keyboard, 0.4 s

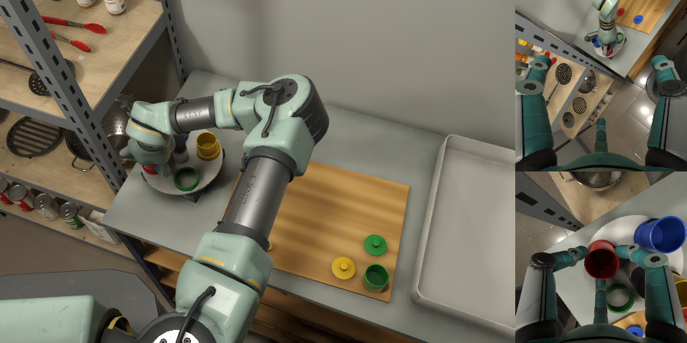R -266 854 557, -25 92 30, 96 20 19, 45, tips 0 -30 145, 27 16 146, -26 14 145. L -463 522 381, 48 73 48, 64 8 -76, 142, tips 0 82 147, 71 -41 147, -71 -41 147. Base. Camera 1784, -2 86 52, 100 3 0

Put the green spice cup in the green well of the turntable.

R> d31 r50 s17 i1 e4 l1 z21 thumb 0 -5 0 index 4 2 1 middle -5 3 1
